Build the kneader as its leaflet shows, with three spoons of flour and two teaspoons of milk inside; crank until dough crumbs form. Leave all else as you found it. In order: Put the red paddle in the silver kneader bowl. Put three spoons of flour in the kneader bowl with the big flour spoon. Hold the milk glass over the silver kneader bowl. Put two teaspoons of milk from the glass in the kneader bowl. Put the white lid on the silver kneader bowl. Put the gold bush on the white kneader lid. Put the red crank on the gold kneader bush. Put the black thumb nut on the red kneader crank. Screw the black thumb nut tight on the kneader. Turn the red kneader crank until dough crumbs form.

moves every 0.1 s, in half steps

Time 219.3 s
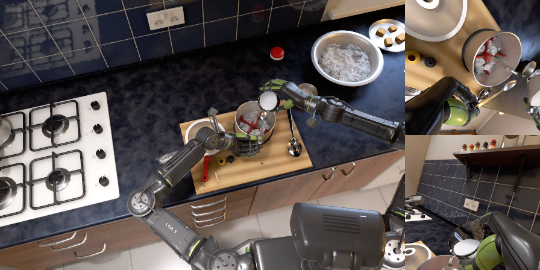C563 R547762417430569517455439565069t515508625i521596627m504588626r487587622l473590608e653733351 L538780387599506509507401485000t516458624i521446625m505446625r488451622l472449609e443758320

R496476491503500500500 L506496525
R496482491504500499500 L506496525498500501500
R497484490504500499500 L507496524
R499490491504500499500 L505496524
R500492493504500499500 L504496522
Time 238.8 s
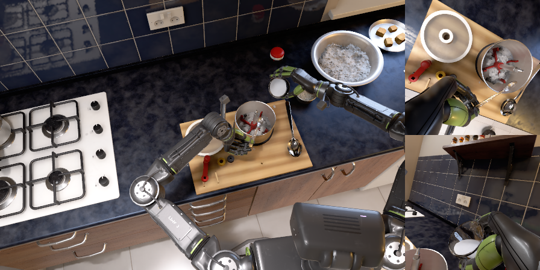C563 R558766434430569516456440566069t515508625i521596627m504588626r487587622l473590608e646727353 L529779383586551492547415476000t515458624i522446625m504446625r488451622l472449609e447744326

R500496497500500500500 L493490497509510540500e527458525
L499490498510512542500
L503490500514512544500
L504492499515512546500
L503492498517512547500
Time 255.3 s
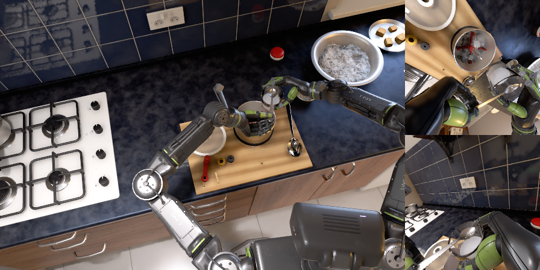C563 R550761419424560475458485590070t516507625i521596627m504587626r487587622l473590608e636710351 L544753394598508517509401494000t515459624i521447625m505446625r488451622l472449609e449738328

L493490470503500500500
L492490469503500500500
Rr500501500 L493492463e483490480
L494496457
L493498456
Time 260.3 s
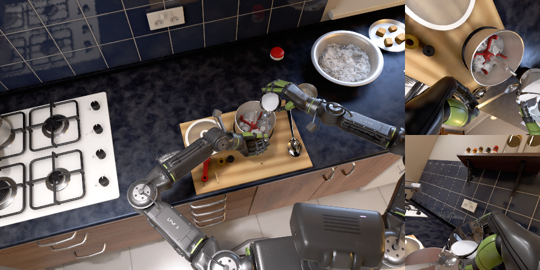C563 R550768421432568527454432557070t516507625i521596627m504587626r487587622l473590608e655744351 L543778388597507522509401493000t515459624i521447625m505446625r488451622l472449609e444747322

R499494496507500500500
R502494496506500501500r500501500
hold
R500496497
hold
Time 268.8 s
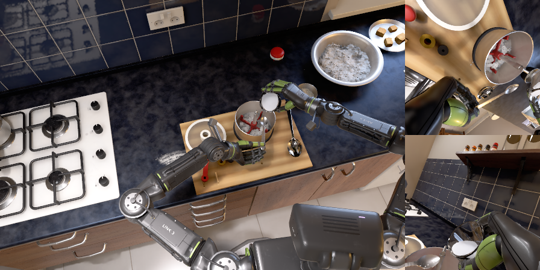C563 R550769421432569524454434560070t516507625i521596627m505587626r487588622l473590608e655742351 L539779380597507523509401492000t515459624i521447625m505446625r488451622l472449609e438748316

Rr500499500
hold
hold
hold
Rr500501500
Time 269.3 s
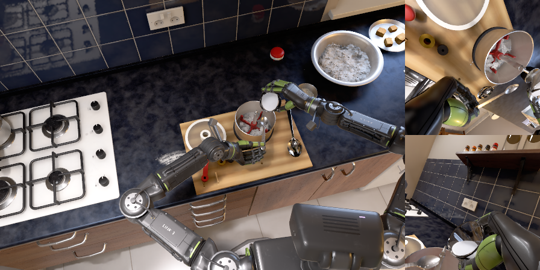C563 R550768421432569524454434559070t516507625i521596627m505587626r487587622l473590608e655742351 L539779380597507523509401492000t515459624i521447625m505446625r488451622l472449609e438748316

hold
hold
hold
Rr500499500
hold
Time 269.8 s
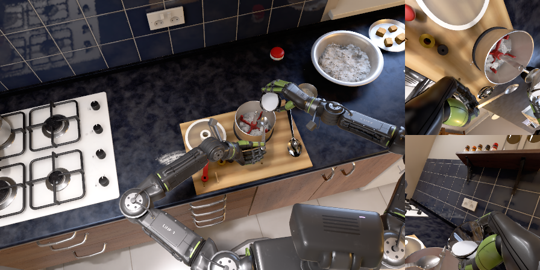C563 R550768421432569524454434559070t516507625i521596627m505587626r487587622l473590608e655742351 L539779380597507523509401492000t515459624i521447625m505446625r488451622l472449609e439748316

hold
hold
Ri501495501r500501500
hold
L500498500
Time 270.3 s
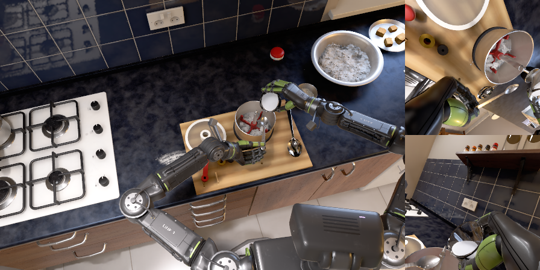C563 R550768421432569524454434559070t516507625i522596627m505587626r487587622l473590608e655742351 L539779380597507523509401492000t515459624i521447625m505446625r488451622l472449609e439748316

R501496494 L499498506
R499496491r500499500 L500498507500502500500
R495498489503500500500 L500498507
R493498487 L500498507
R493500487503500500500 L500500507500502500500
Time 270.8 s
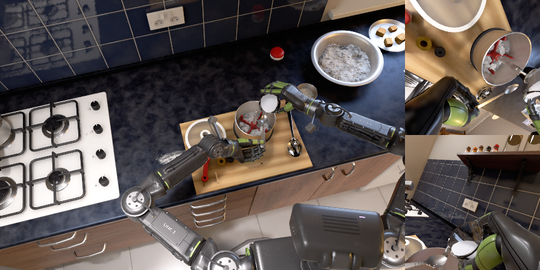C563 R549769419432569525454433559070t516507625i522596627m505587626r487587622l473590608e655744351 L539779382597507522509401492000t515459624i521447625m505446625r488451622l472449609e439748317

R493498487504500499500r500501500 L500500507
R493498487 L500498507
R496496491503500500500 L499496506
R497498492
R498498494r500499500 L502498499
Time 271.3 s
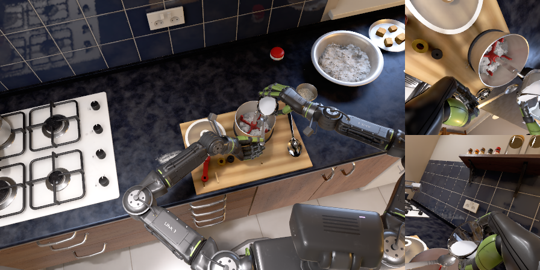C563 R547769417432568527454432557070t516507625i522596627m505587626r487588622l473590608e655746351 L539779384598507521509401492000t515459624i521447625m505446625r488451622l472449609e440749318

hold
hold
hold
Rt502528497i499495501r500501500
hold
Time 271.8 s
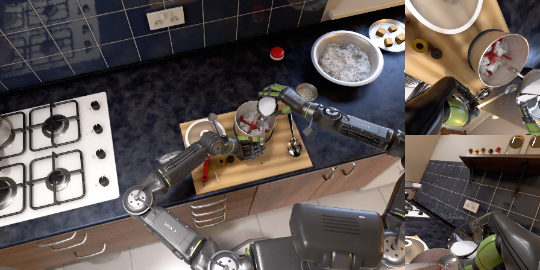C563 R547769417432568527454432557070t516507625i522596627m505587626r487587622l473590608e655746351 L539779384598507521509401492000t515459624i521447625m505446625r488451622l472449609e440749318

hold
R500496497504500499500
R502494496507500500500r500499500
R502494496507500500500
R502494496506500498500
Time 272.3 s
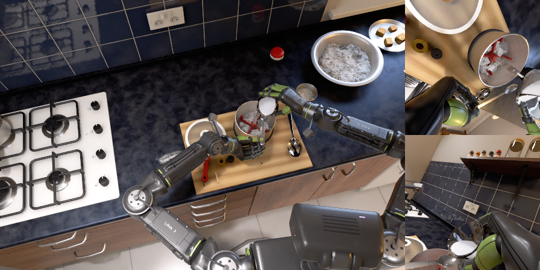C563 R547769417432567529454430555070t516507625i521596627m505586626r487587622l473590608e656748351 L539779384598507521509401492000t515459624i521447625m505446625r488451622l472449609e440749318

R499494496504500499500
Rt501528497r500501500
R500498497503500500500
hold
hold
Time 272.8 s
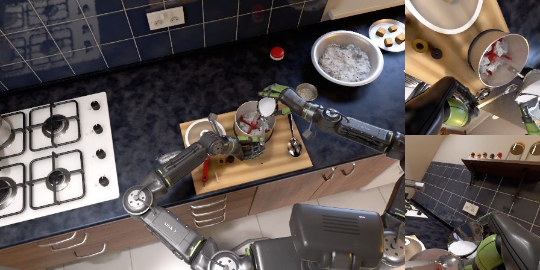C563 R547769417432567531454429553070t516507625i521596627m505586626r487587622l473590608e656749350 L539779384598507521509401492000t515459624i521447625m505446625r488451622l472449609e440749318

R500494497t500528497i501496501r500499500
hold
hold
hold
Ri500495501r500501500
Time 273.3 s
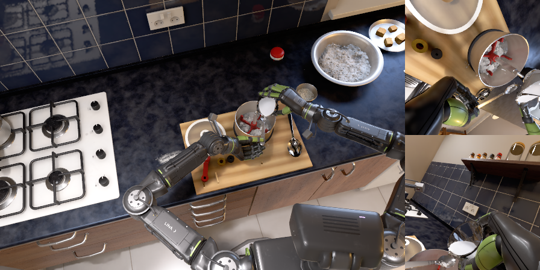C563 R547768417432567531454429553069t516507625i522596627m505587626r487587622l473590608e656749350 L539779384598507521509401492000t515459624i521447625m505446625r488451622l472449609e440749318

hold
hold
hold
Rr500499500
hold
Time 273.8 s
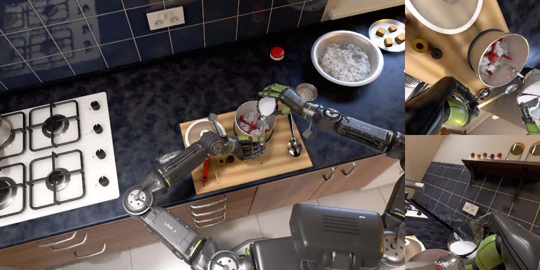C563 R547768417432567531454429553069t516508625i522596627m505587626r487587622l473590608e656749350 L539779384598507521509401492000t515459624i521447625m505446625r488451622l472449609e440749318

hold
hold
hold
hold
R502498499496500501500
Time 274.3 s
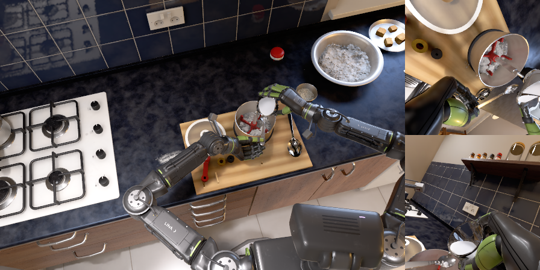C563 R547768417432567531454429553069t516508625i522596627m505587626r487587622l473590608e656749350 L539779384598507521509401492000t515459624i521447625m505446625r488451622l472449609e440749318

R501500502490500500500
R501502502488500501500
R500502500488500501500
R500500497491500501500
hold
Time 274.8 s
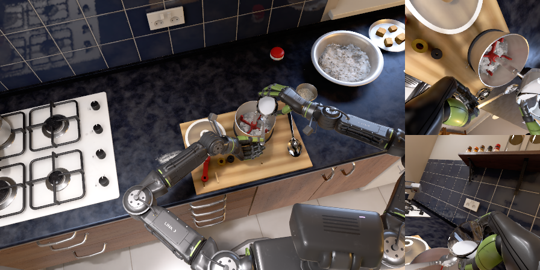C563 R547769417431569524455434559069t516508625i522596627m505587626r487587622l473590608e655745351 L539779384598507521509401492000t515459624i521447625m505446625r488451622l472449609e440749318

hold
hold
hold
hold
hold
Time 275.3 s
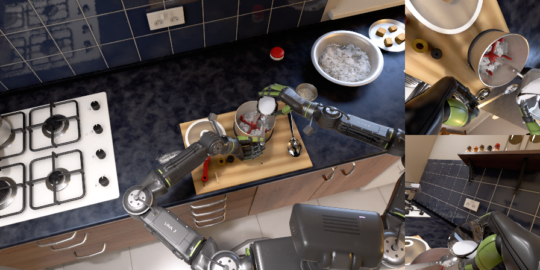C563 R547769417431569524455434560069t516508625i522596627m505587626r487587622l473590608e655745351 L539779384598507521509401492000t515459624i521447625m505446625r488451622l472449609e440749318

hold
hold
hold
hold
hold
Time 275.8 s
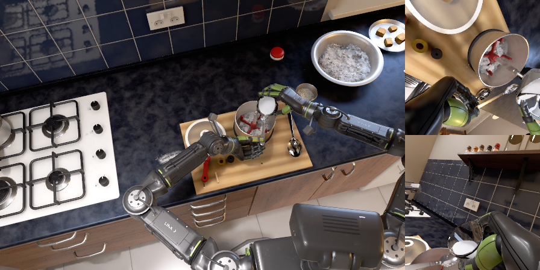C563 R547769417431569524455434560069t516508625i522596627m505587626r487587622l473590608e655745351 L539779384598507521509401492000t515459624i521447625m505446625r488451622l472449609e440749318

hold
hold
hold
hold
R500494497504500499500
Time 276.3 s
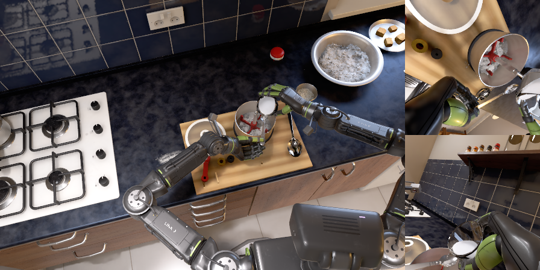C563 R547769417431569524455434560069t516508625i522596627m505587626r487587622l473590608e655745351 L539779384598507521509401492000t515459624i521447625m505446625r488451622l472449609e440749318

R500492497509500499500
R500492497509500499500
R499492496509500499500
R499492496509500499500
R499494496507500500500
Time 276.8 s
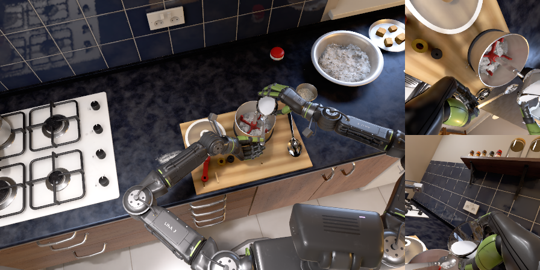C563 R547768417432568529454430554069t516508625i522596627m505587626r487587622l473590608e655747351 L539779384598507521509401492000t515459624i521447625m505446625r488451622l472449609e440749318

R500496497506500501500
R500496497506500501500
hold
hold
hold
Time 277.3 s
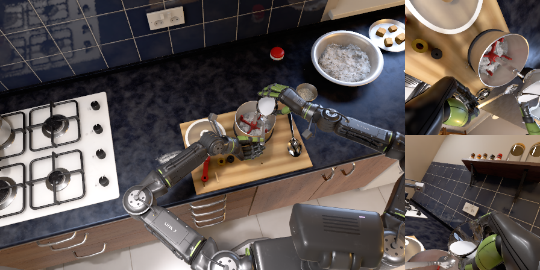C563 R547768417432566532454428552069t516508625i522596627m505587626r487587622l473590608e655749351 L539779384598507521509401492000t515459624i521447625m505446625r488451622l472449609e440749318

hold
hold
hold
hold
R500494497502500499500
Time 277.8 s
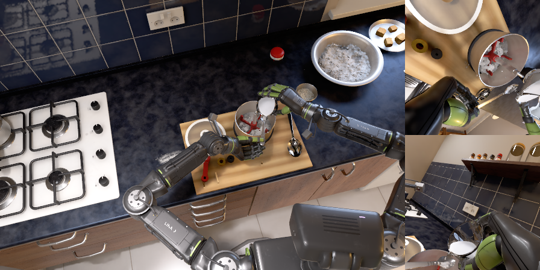C563 R547768417432566531454428552069t516508625i522596627m505587626r487587622l473590608e655749351 L539779384598507521509401492000t515459624i521447625m505446625r488451622l472449609e440749318

hold
R500496497
hold
hold
hold
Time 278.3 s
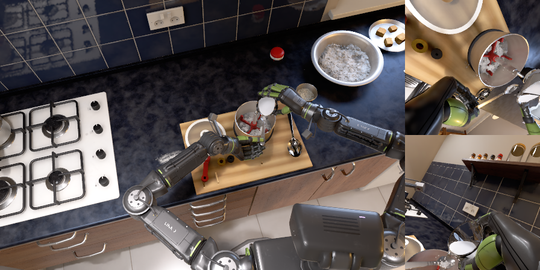C563 R547768417433567532453428552069t516508625i522596627m505587626r487587622l473590608e655749351 L539779384598507521509401492000t515459624i521447625m505446625r488451622l472449609e440749318

hold
hold
R502498499494500502500
R501500502488500501500
R501500502486500500500
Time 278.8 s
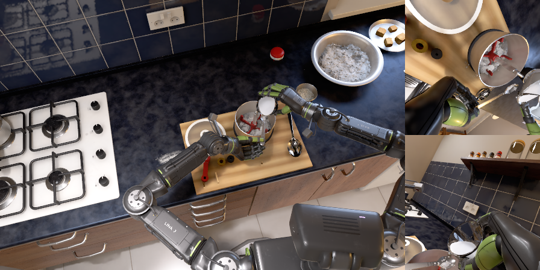C563 R547768418432568529454430555069t516508625i522596627m505587626r487587622l473590608e655747351 L539779384598507521509401492000t515459624i521447625m505446625r488451622l472449609e440749318

R501500502487500502500
hold
R500498497497500500500
hold
hold
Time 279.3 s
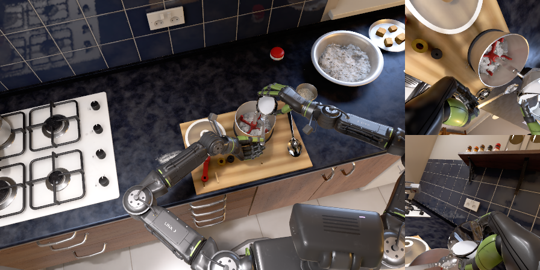C563 R547769418432569524454434559069t516508625i522596627m505587626r487587622l473590608e654744351 L539779384598507521509401492000t515459624i521447625m505446625r488451622l472449609e440749318

hold
hold
R503496498
hold
R502496499
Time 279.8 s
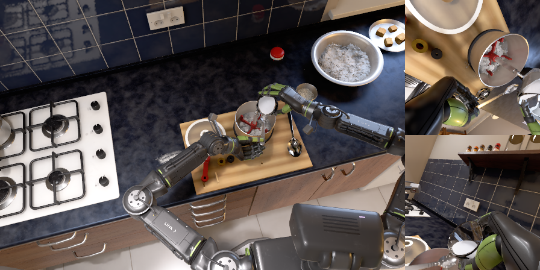C563 R547769418432569524454434559069t516508625i522596627m505587626r487587622l473590608e654744351 L539779384598507521509401492000t515459624i521447625m505446625r488451622l472449609e440749318

hold
hold
Lt503486495i500509496m499504498
hold
hold
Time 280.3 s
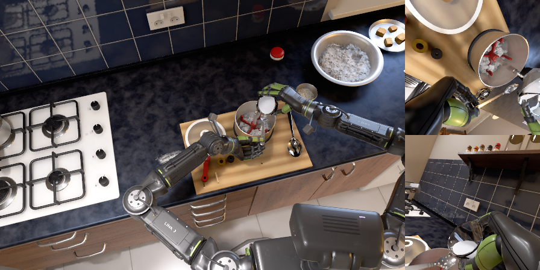C563 R547769418432569524454434559069t516508625i522596627m505587626r487587622l473590608e654744351 L539779384598507521509401492000t516459624i521447625m504446625r488451622l472449609e440749318

hold
Lt501486495m501503499
hold
hold
hold
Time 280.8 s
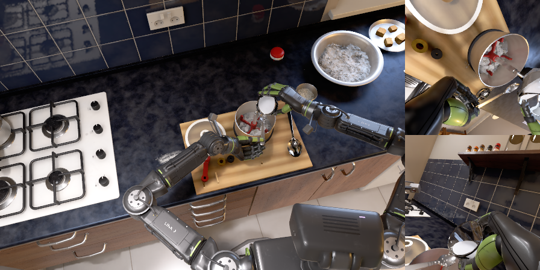C563 R547769418432569524454434559069t516508625i522596627m505587626r487587622l473590608e654744351 L539779384598507521509401492000t516459624i522447625m504446625r488451622l472449609e440749318

Li499509497m500505498
hold
hold
R502496499 L494500492500504497500
R503496500498500501500 L489502488501506494500
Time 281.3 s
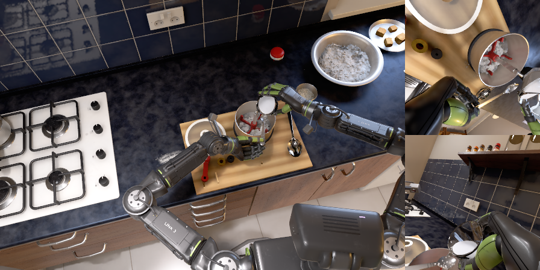C563 R547769418432569524454434559069t516508625i522596627m505587626r487587622l473590608e654743351 L539779384598507520508401492000t516459624i522447625m504446625r488451622l472449609e440749318

R504496502497500502500t499527497r500501500 L486504488501506494500
R507498503496500501500 L486504488502506496500
R508498504493500500500 L487502489501508502500
R509496506493500500500r500499500 L489500491501508509500
R510496510493500500500 L491496494502506520500
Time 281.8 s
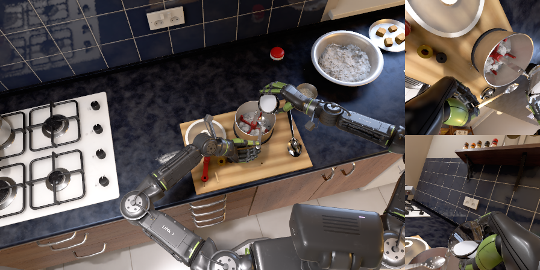C563 R549769420431570520455437563069t515508625i522596627m505588626r487588622l473590608e654740351 L535781381599507513508401491000t516459624i522447625m504446625r488451622l472449609e438751315

R511498512491500501500 L491492494502504530500
R511498509491500501500 L492490496502504538500
R511498509493500500500 L493490497503504542500
R509496509494500502500t501526497m500486497 L493488497503506542500
R506496505496500501500 L493490497503506542500e528450529
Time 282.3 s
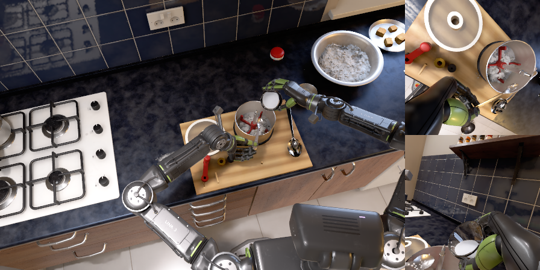C563 R551769423430570515456441568069t515508625i522596627m505588626r487587622l473590608e652736352 L532780380591540509541410487000t516459624i522447625m504446625r488451622l472449609e442740321

R506498501497500500500 L497490500503504542500e535446532
R504496502497500500500 L502488499505506545500
L503488498505506548500
L504488499505506548500
L504488499507506547500
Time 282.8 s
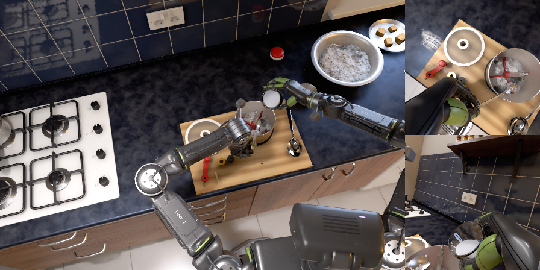C563 R552770424430570513455443569069t515508625i522596627m504588626r487587622l473590608e651734352 L531779381567574508574436479000t516459624i522447625m504446625r488451622l472449609e454726329

L506490498508508549500t500487495i498509496
Rt502526497i499495501 L509490499506508550500
L509492499506506550500e577456529
L509492499508506549500e579462525
L508492497507506544500e576470520
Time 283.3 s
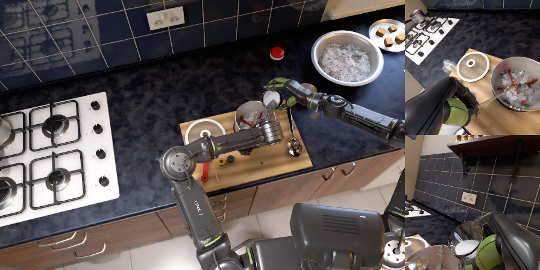C563 R552770424430570513455443569069t516508625i521597627m504587626r487587622l473590608e651734352 L531778381527596511593477470000t515459624i520446625m504446625r488451622l472449609e474714337

L505496497504504527500
L500498497501502509500
hold
L496498498499500496500
L495496496498496477500
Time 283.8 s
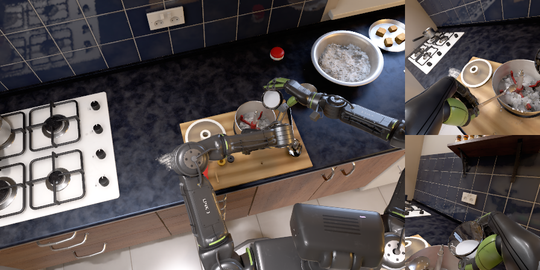C563 R552770424430570513455443569069t516508625i521597627m504587626r487587622l473590608e651734352 L531777381516598512594488468000t515459624i520447625m504446625r488451622l472449609e479712338

L495496496495492459500
L492496496494488450500
L491498494494488447500
L492498496494490447500
L495498496494490447500e432542467
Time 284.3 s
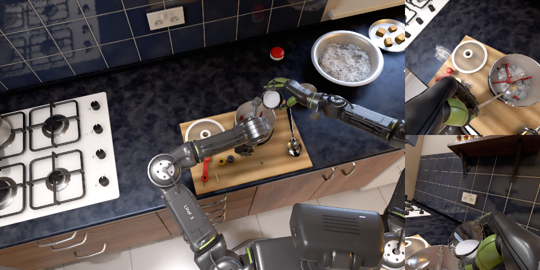C563 R552770424430570513455443569069t516508625i521597627m504587626r487587622l473590608e651734352 L532777381556582510582447479000t515459624i520446625m504446625r488451622l472449609e460721332

L497498495496490449500
L499496496495490452500
L503492498494492457500
L509488499494494460500
Rt500526497i501495501r500501500 L514484500494494465500
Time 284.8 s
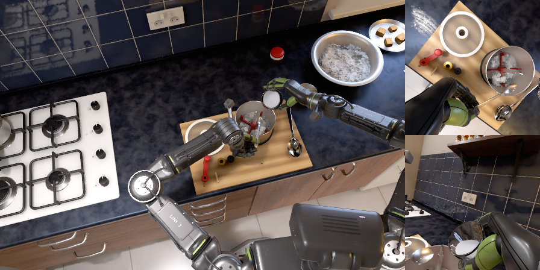C563 R552770424430570513455443569069t516508625i521597627m504587626r487587622l473590608e651734352 L533774381585552512553416490000t515459624i520446625m504446625r488451622l472449609e447733324

L517482500496494466500
L517482500496494466500
Rr500499500 L516482498495494469500
L516480498495494469500
L519482499494496467500
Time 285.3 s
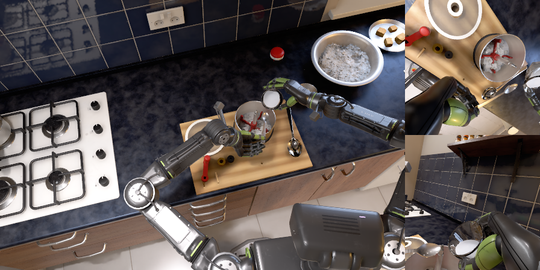C563 R552770424430570513455443569069t516508625i521596627m504588626r487587622l473590608e651734352 L538768381596524516525403497000t515459624i520446625m504446625r488451622l472449609e443740322

L519482499494496467500e493524493
L517482500495494469500
L509490499497496482500
hold
hold
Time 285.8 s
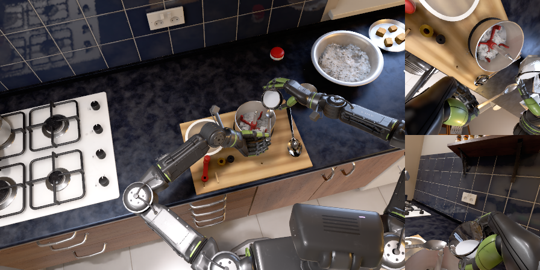C563 R552770424430570513455443569069t516508625i521596627m504588626r487587622l473590608e651734352 L542765382598505518505400502000t515459624i520446625m504446625r488451622l472449609e442744320

hold
hold
Lt499487495i500510495m501505497
hold
hold
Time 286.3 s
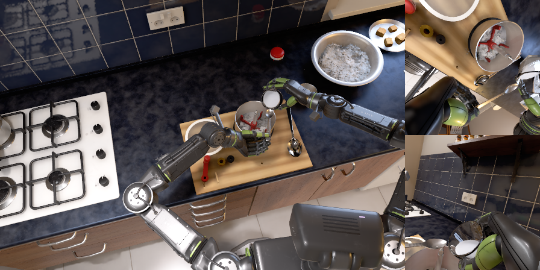C563 R552770424430570513455443569069t516508625i521596627m504588626r487587622l473590608e651734352 L542765382598505518505400502000t515459624i521447625m504446625r488451622l472449609e442744320

L503496505
L507494520497500502500
L508492529492500503500
L508492531492500503500
L508494531495500503500i499509497
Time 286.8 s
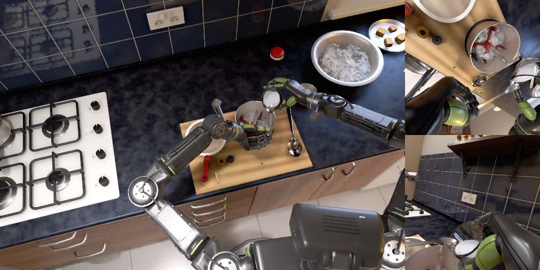C563 R552770424430570513455443569069t516508625i521596627m504588626r487587622l473590608e651734352 L543764388598508518507400506000t515459624i521447624m504446625r488451622l472449609e446743325

L507494530495500503500
L505496528492498503500
L504498527490498503500
L504500527490500503500
L505500528490500503500
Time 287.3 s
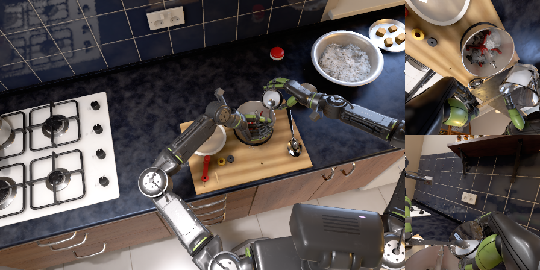C563 R552770424430570513455443569069t516508625i521596627m504588626r487587622l473590608e651734352 L545764396598512517510402514000t514459624i520446625m504446625r488451622l472449609e453742332

L506502525488500501500
L505504521488500501500
L502506516
L501504512496498501500
L500504507
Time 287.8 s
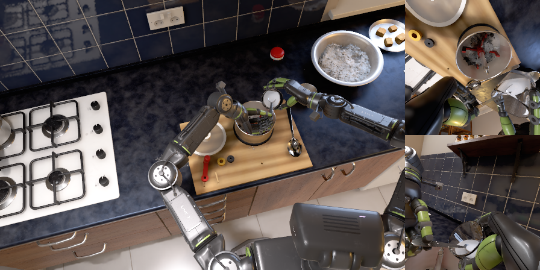C563 R552770424430570513455443569069t516508625i521596627m504588626r487587622l473590608e651734352 L546766402598515516511403523000t514459624i520446625m504446625r488451622l472449609e460742337

L500504507498500501500
L501504504498500501500
hold
hold
hold
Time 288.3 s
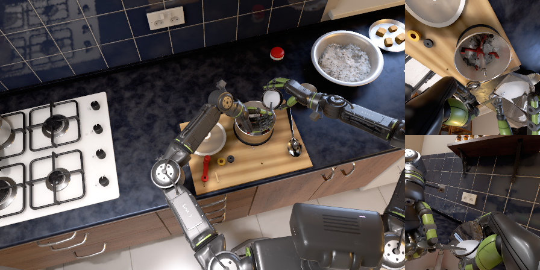C563 R552770424430570513455443569069t516508625i521596627m504588626r487587622l473590608e651734352 L546767404597516516512404524000t514459624i520446625m504446625r488451622l472449609e461743338

hold
hold
hold
hold
hold
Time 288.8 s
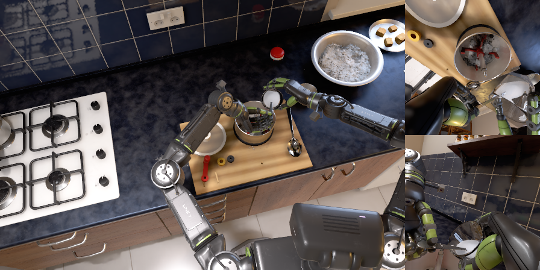C563 R552770424430570513455443569069t516508625i521596627m504588626r487587622l473590608e651734352 L546767404597516516512404524000t514459624i520446625m504446625r488451622l472449609e461743338

hold
Lt501487496i500510496
hold
Lt500493498i500505498m500503499
Lt500500499i499500500m500501500
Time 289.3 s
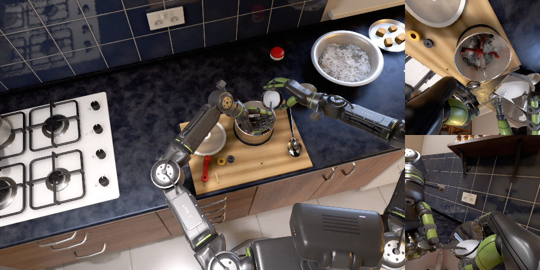C563 R552770424430570513455443569069t516508625i521596627m504588626r487587622l473590608e651734352 L546767404597516516512404524000t515459625i521447625m504446625r488451622l472449609e461743338

Lt500501500i499498500m500498500r500498500l500498500
Lt500503500i499496500m500496500r500496500l500496500
Lt500506500i500493500m500493500r500491500l500493500
Lt500513500i500488500m500489500r500487500l500485500
Lt500510500i501491500r500491499l500488500
